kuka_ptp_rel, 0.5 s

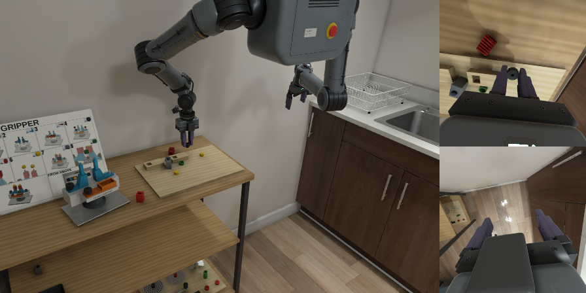R joints -14 -4 24 113 19 -80 -43, 350 -446 164, 24 -20 -95, -3 -98 20, 94. L joints 55 29 -100 78 -56 -24 -49, 415 168 59, 0 0 -100, -6 -100 0, 25. Torso joints 776. Base. Camera -788 855 775, 72 -52 -47, -57 -82 4

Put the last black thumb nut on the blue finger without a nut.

L: PTP_REL {A1 -6.23, A2 13.25, A3 10.64, A4 10.35, A5 -3.12, A6 -4.36, A7 36.18}
L: GRIP(0.5)
